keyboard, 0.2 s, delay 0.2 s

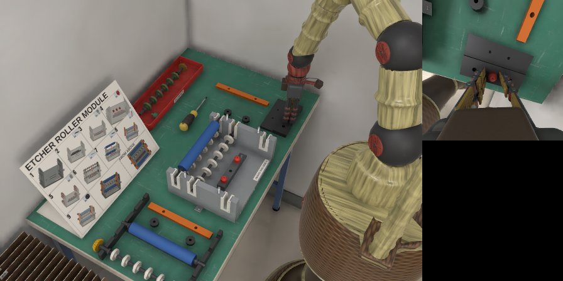R 300 1209 1158, 0 100 0, 15 0 99, 36. Base. Camera 1232, 0 76 65, 100 0 0

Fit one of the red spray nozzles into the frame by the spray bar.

> x26
